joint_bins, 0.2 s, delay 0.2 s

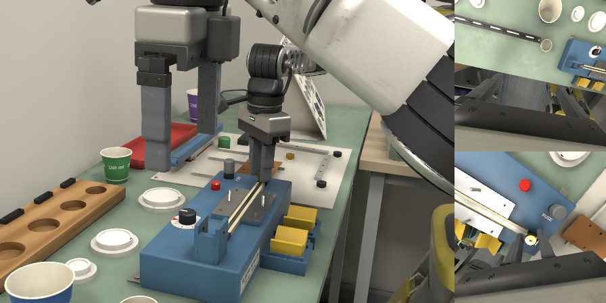R joints 74 32 -83 120 -102 95 41, 340 -79 906, 0 0 -100, 71 -70 -1, 29. L joints 157 86 -127 116 -72 115 -147, 302 394 1112, 0 0 -100, 0 -100 0, 110. Torso joints 408. Base. Camera 122 837 1261, 28 -90 -32, -95 -31 4

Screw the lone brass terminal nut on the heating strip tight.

132 128 123 129 130 125 51 67 128 128 128 128 128 128 128 255 128 128 128 128
